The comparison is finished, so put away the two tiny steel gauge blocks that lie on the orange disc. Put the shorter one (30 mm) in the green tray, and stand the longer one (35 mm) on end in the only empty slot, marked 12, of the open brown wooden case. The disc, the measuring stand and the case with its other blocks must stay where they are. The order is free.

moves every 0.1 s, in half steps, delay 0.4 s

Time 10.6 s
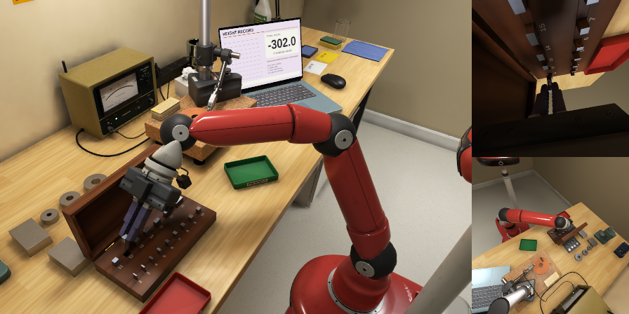C540 R452646354460570441585504448008e561615407

R503510500
R503508500
R503508503
R503506503
R504504504
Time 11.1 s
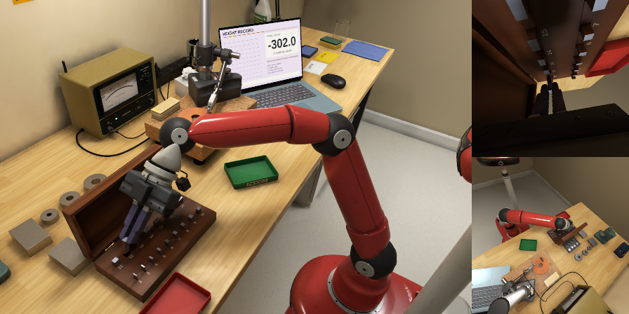C540 R452649354460570440586504448008e560615408

hold
R504498504
R503500503
R504502501504500499500
R503504500508500494500
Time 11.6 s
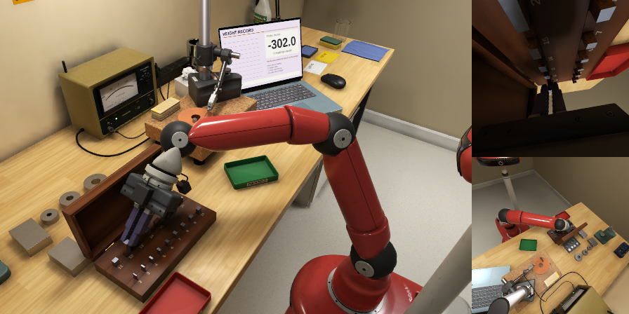C540 R452651355460570440586504448008e561615409

R501504499514502492500
R500506497516502490500
R499508496517502492500
R499512496514500492500
R500512497510500493500
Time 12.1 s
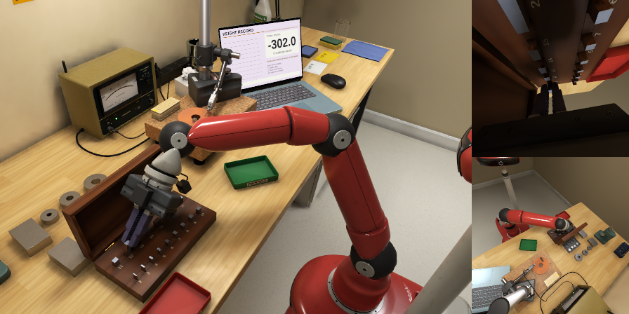C540 R452652355462573443586504448008e560615408

R501512499
R501508499503500500500
R501506499
hold
hold
